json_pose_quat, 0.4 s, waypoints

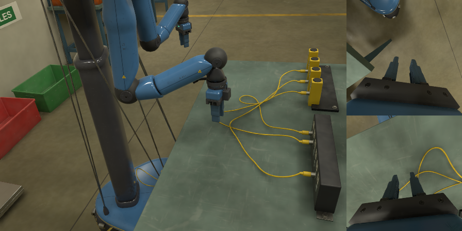R 341 -234 882, 1 -1 -100, 48 88 0, 32. L 275 504 885, 0 1 -100, -41 91 1, 32. Base. Camera 201 -1176 1530, -2 83 -55, 99 -5 -10
{"right": {"position": [0.341, -0.234, 0.882], "rotation": [0.004, 0.248, 0.969, -0.003], "gripper": 0.032}, "left": {"position": [0.275, 0.504, 0.885], "rotation": [0.003, -0.207, 0.978, 0.005], "gripper": 0.032}, "base": [0.000, 0.000, 0.000]}

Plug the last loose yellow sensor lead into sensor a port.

{"right": {"position": [0.298, -0.170, 0.880], "rotation": [-0.001, 0.258, 0.966, 0.000]}}
